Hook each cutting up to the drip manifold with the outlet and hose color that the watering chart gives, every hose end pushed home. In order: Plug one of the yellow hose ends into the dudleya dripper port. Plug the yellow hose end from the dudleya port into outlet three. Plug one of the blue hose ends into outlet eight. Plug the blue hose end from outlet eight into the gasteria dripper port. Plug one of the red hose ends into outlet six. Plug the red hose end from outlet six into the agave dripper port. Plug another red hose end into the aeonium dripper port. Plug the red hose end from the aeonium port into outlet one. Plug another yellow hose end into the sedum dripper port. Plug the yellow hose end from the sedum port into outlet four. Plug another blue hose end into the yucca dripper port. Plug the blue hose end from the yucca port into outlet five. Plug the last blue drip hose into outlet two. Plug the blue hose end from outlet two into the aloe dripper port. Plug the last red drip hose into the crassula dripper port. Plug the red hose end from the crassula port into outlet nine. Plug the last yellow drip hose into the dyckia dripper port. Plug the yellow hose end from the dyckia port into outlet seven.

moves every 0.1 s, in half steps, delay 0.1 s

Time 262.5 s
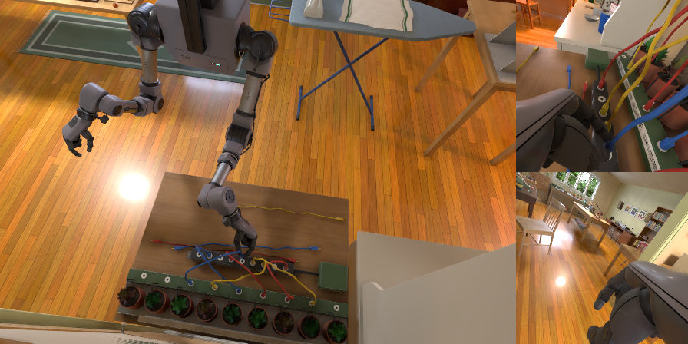C562 R344743404494597475423479440011t515528624i522564625m505543574r489540566l473538559e390760481 L494767312480568430404472500000t510461623i521443625m505455563r488457556l472460551e490746424

L499510497
L498510499
L500510500
L500512500
L500514500
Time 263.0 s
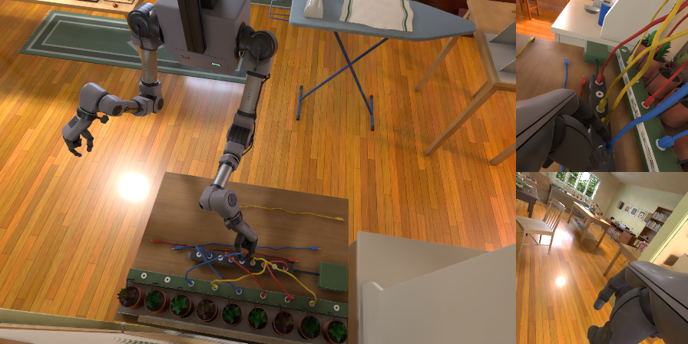C562 R344743404494597475423479440011t515528624i522564625m505543574r489540566l473538559e390760481 L494770310478567429405468500000t510461623i521443625m505455563r488457556l472460551e491746424

hold
hold
L499504502
hold
hold
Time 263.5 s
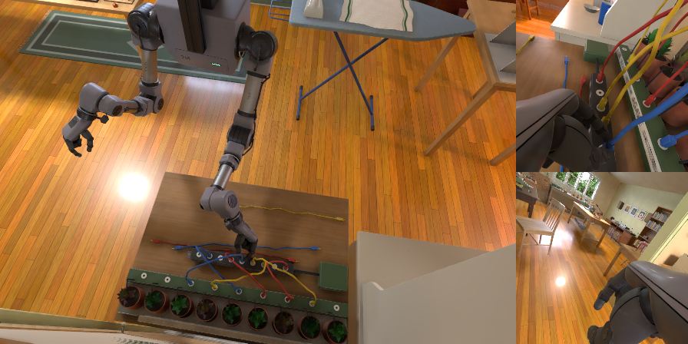C562 R344743404494597475423479440011t515528624i522564625m505543574r489540566l473538559e390760481 L494771310478567429405468500000t510461623i521443625m505455563r488457556l472460551e491746424

L499510502
L499514502
L499516502
L499516502
L499516502
